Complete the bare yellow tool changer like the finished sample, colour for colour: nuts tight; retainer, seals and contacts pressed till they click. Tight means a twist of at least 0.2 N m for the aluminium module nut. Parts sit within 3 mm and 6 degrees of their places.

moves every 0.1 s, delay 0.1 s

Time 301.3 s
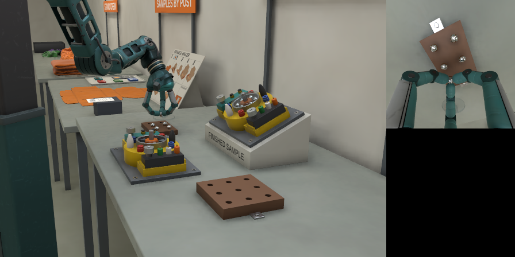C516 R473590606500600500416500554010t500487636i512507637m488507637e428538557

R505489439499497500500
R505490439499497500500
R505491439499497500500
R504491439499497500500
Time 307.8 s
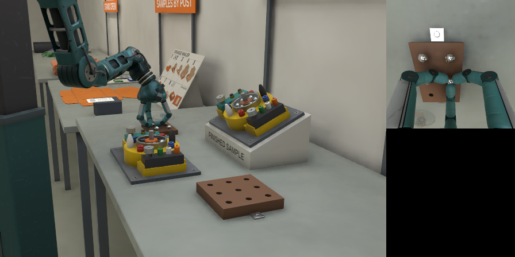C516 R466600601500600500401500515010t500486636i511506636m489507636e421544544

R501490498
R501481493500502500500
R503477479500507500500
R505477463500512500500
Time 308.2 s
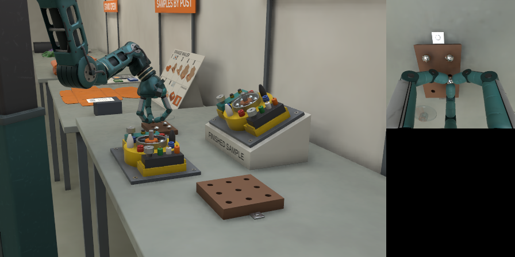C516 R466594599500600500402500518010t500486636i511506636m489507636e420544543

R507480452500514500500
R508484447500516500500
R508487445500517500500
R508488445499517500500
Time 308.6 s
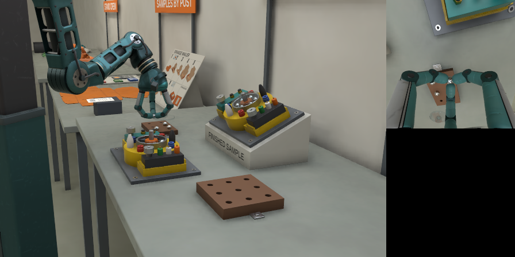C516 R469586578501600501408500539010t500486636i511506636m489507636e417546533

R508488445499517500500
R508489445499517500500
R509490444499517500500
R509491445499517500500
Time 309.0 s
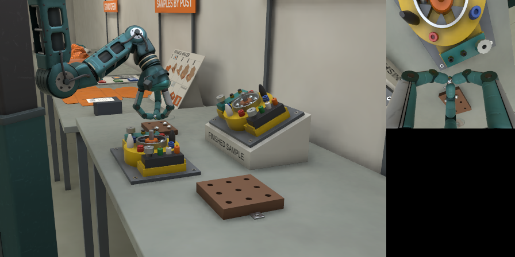C516 R473581554500600501421500561010t500486636i511506636m489507636e412547525

R508493448499517500500
R507498453499515500500
R506509465499511500500
R505518478499507500500
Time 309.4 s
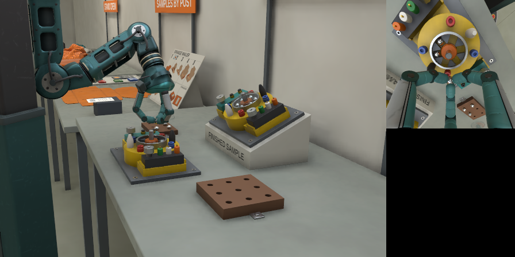C516 R476579532500600501437499578010t500486636i511506636m489507636e408546523

R503520490
R501516497499501500500
R500509500
hold
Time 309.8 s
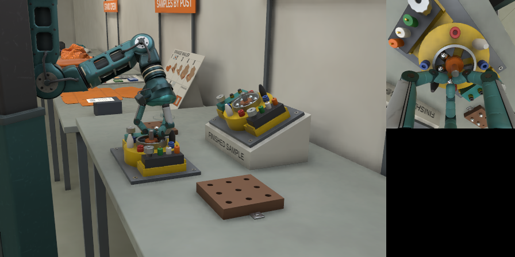C516 R477587528500600500441499581010t500486636i511506636m489507636e406546522

Ri495496496m506495495
hold
Ri495496496m506495495
Ri495496496m506495495
Rt500503498i496497497m504496496
R500499500t500501499i499499499m502499499
Rt500499500i501500500m499500500
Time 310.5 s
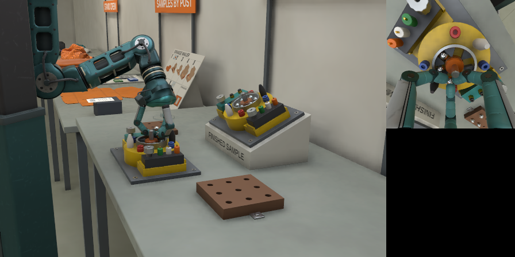C516 R477587528500600500441500581010t500486636i511506636m489507636e406546522

Rt500499500i501501500m499501500
Rt500498500i502501500m498501500
Rt500494500i506504500m494504500
R500498501t500494500i507504500m493504500
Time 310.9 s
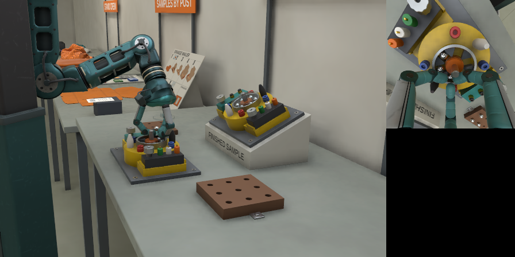C516 R477587528500600500441500581013t500484636i512507636m487507636e406546522

R500490502t500495500
R499482507500499500500
R497482524500495500500
R496488542500491500500
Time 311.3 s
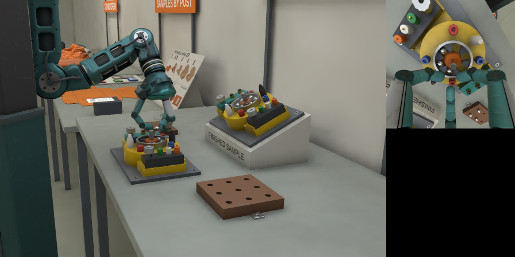C516 R476581531500600500440500580027t500478636i519511636m481511636e407546523

R495497554500489500500
R494503558500488500500
R494506560500488501500
R494507559501488501500
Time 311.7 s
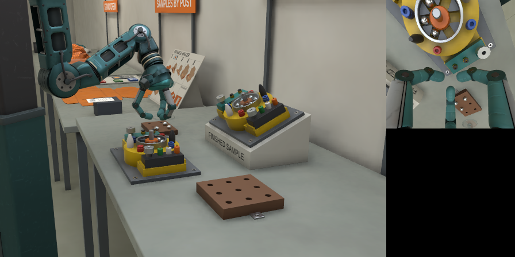C516 R474580554501600499427501569027t500478636i519511636m481511636e413547525

R493508560501488500500
R493510559501488500500
R494515555501489501500
R495520548501490501500
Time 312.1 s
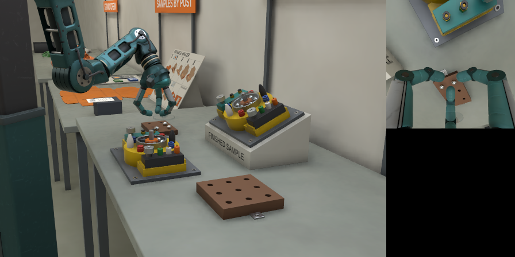C516 R471584579501600499416501555027t500478636i519511636m481511636e420545535

R497527530501494500500
R498531512
R499526503501499500500
R500517500t500504500i498499500m502499500
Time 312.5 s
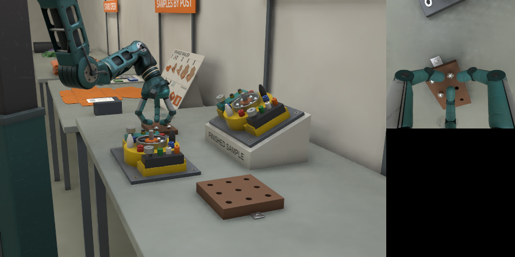C516 R470596590500600499413501549027t500478636i519511636m481511636e422544542

R501509499t500506500i496498500m504498500
R501504500
Rt500504500i496498500m504498500
R500500500t500503500i496498500m504498500
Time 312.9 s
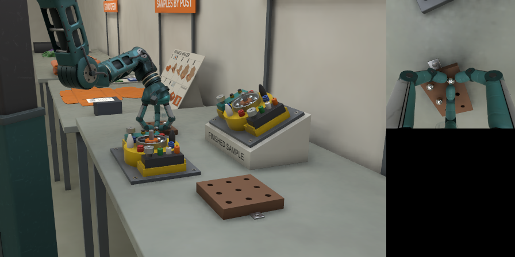C516 R470599590500600500412500548019t500484636i516509636m484509636e422544542

Rt500503500i496498500m504498500
Rt500504500i496498500m504498500
Rt500504500i496498500m504498500
Rt500500499i499500499m501499499
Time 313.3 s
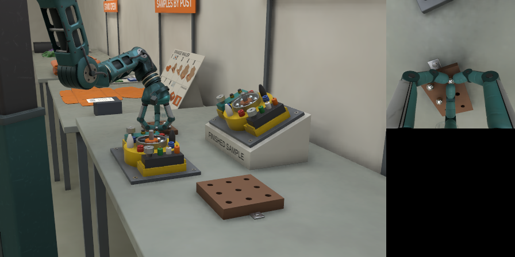C516 R470599590500600500412500548011t500487637i512507637m487507637e421544542

Rt500501498i497498497m504498497
Rt500503496i494497495m506496494
Rt500504497m507496495
Rt500503498i495497497m505497496
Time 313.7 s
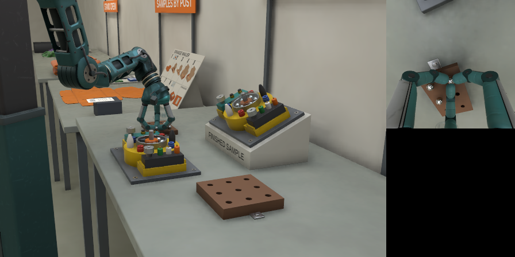C516 R470599590500600500412500548010t500487635i512507636m488507636e421544541

R500498500t500502499i496498497m504497497
R500491498
R500482494
R500477480
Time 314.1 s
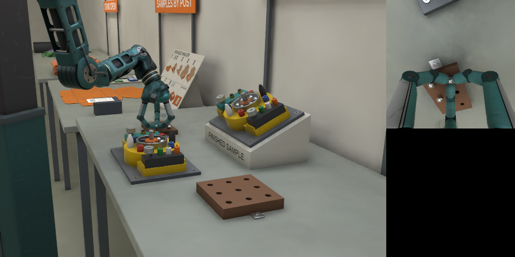C516 R470597589500600500412500548010t500487636i512507636m488507636e421544541

R500475465
R499478453
R499482447t500503498i495497496m505497496
R499485444i494497496m506496496
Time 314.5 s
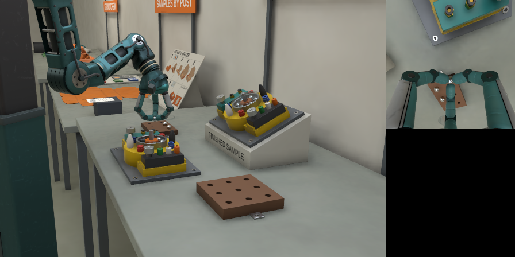C516 R470587573500600500412500548010t500487636i512507636m488507636e417546532

R500486444t500504498
R500486444
R500488444
R500492446
